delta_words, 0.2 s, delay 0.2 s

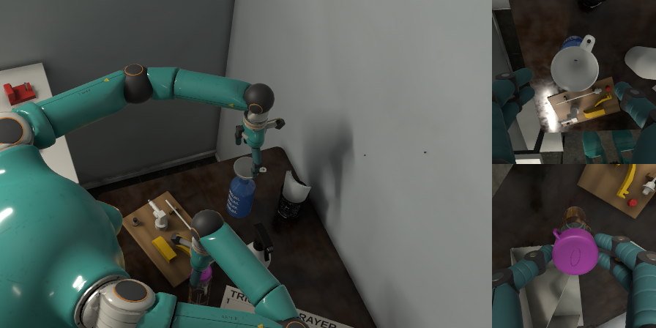R 52 1426 656, 0 100 0, 33 0 94, 43, tips 0 -30 145, 12 30 147, -12 30 146. L 160 1349 961, 1 100 0, 28 0 -96, 92, tips 0 55 146, 12 -54 147, -12 -54 147. Base. Camera 2300, 9 82 57, 99 -11 0

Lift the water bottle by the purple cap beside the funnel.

R right 0 tipaway 0 close 17t500532487i500474492m500474492 L right 0 open 1t500500500i500500500m500500500 B500500500
